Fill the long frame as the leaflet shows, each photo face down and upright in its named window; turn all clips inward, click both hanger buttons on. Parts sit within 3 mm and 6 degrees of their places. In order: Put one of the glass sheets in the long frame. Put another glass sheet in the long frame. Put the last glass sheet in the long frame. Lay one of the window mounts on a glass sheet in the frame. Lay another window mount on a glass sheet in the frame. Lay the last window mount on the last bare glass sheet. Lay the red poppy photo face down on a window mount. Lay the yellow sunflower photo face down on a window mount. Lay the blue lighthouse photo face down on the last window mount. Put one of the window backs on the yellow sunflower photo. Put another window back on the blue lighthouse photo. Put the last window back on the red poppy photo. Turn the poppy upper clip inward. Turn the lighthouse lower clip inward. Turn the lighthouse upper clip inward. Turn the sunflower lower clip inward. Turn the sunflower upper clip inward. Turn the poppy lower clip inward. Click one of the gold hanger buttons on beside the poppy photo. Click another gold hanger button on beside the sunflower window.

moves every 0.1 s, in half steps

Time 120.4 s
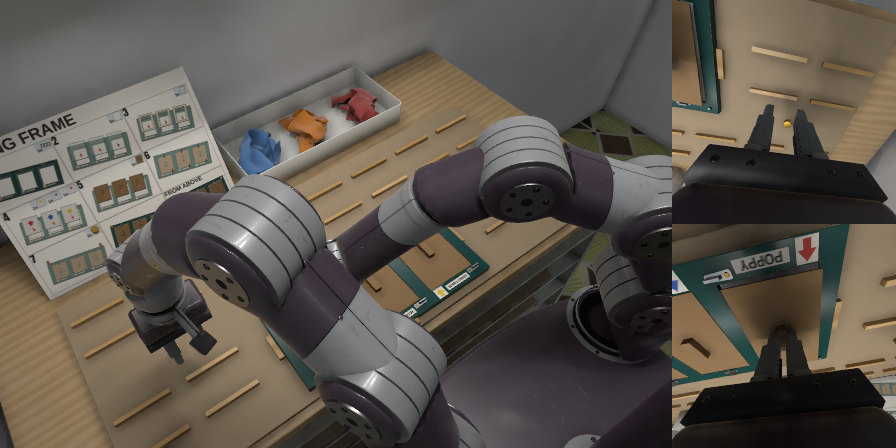C551 R483702364478595522419495442013e545598348 L438688342501600500419501442029e482584314

R506504499
R509500497
R511500498500500498500
R508502499501500496500
R506504499501500492500
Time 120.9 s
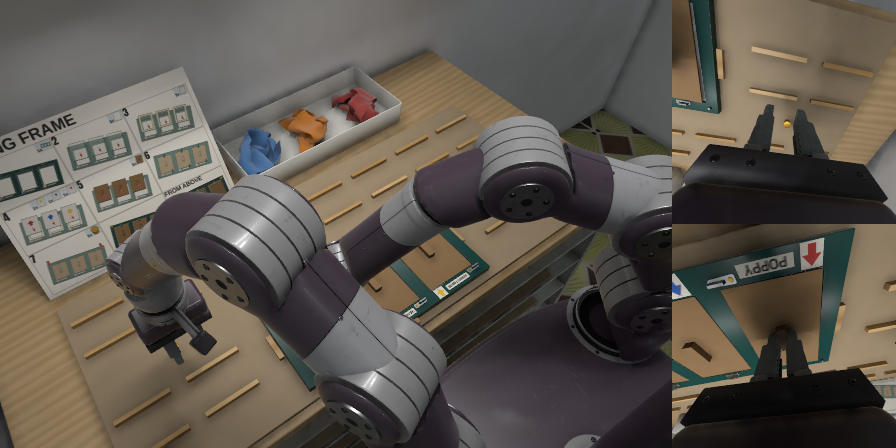C551 R485704363479595521419495442013e545598348 L438688341501600500419501442029e482584314

R504506499502500490500
R502504500
R500502500500500498517
R500502500
hold
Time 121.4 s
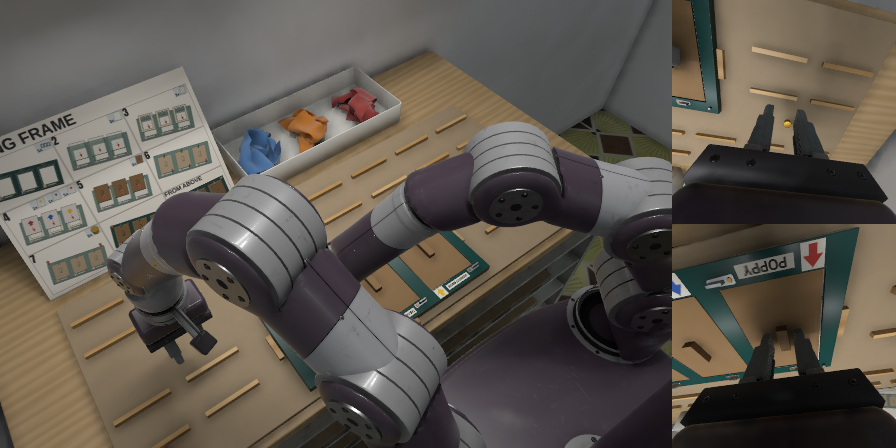C551 R484705363484596522419499442030e542600347 L438688342500600500419500442029e482584314

R500498500500500500500
R502496500
R502490500
R502480500
R502462500
